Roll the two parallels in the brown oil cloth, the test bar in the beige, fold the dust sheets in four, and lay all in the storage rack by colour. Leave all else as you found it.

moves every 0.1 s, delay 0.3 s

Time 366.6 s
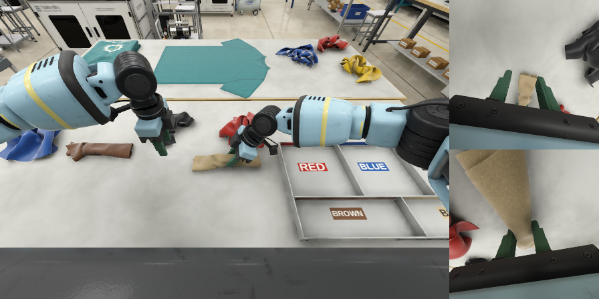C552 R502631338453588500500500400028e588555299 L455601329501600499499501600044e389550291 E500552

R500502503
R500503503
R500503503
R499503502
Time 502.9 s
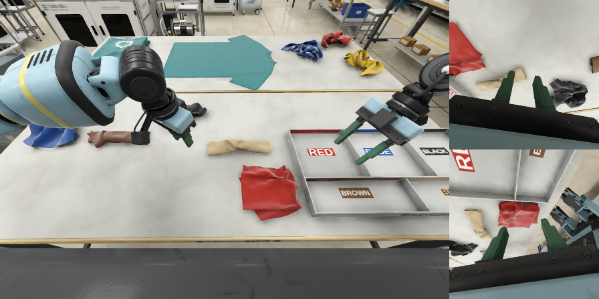C552 R577593318453587482537501407060e634546258 L470594330512598517418501558033e391545294 E500552

B519530499
B521533500
B522535500
B522535499
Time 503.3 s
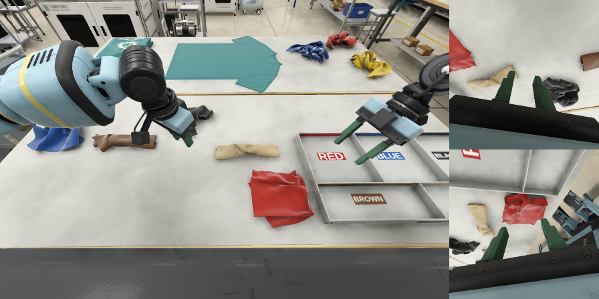C552 R578593318453587482537501407060e634546259 L470594330512598517418501558033e390545294 E500552

B522535499
B522535500
B521533500
B519530500
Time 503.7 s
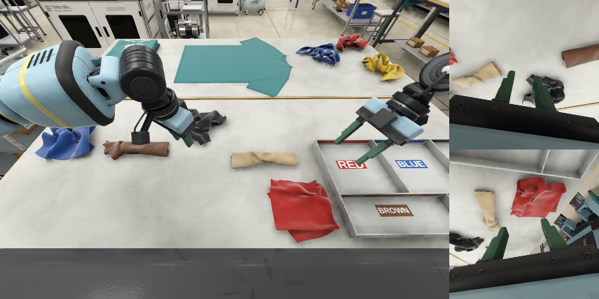C552 R578593318453587482537501407060e634546259 L470594330513598517418501558033e390545294 E500552

B517527499
B514523499
B511517500
B507512500
